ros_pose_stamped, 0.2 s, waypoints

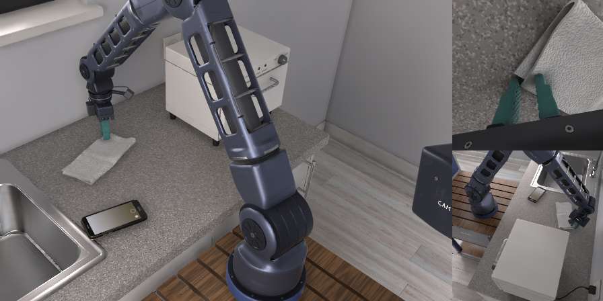R 810 -94 16, -9 4 -99, -91 40 10, 21. Camera -256 597 934, 50 -61 -61, -74 -67 7
pose: {position: {x: 0.8104, y: -0.0944, z: 0.0159}, orientation: {x: 0.545, y: -0.837, z: -0.042, w: 0.028}}
gripper: {position: 0.0207}

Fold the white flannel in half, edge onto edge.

pose: {position: {x: 0.8104, y: -0.0944, z: 0.0169}, orientation: {x: 0.545, y: -0.837, z: -0.041, w: 0.027}}
gripper: {position: 0.0199}
